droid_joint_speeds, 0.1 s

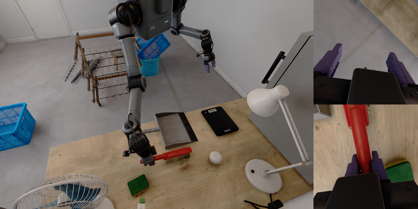R joints 26 11 52 64 -31 -94 -76, 483 -541 73, 11 18 -98, 83 -55 0, 26. L joints -28 29 17 121 -58 -53 65, 348 368 102, 43 0 -90, 0 -100 0, 94. Torso joints 643. Base. Camera 723 -775 851, -44 52 -73, 76 65 0

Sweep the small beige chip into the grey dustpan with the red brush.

[-0.04, 0.24, 0.35, -0.14, -0.13, -0.02, -0.25, 0.99, 0.03, 0.01, 0.00, -0.01, -0.01, 0.00, 0.01, 0.00, 0.000, 0.000, 0.000, 0.00]
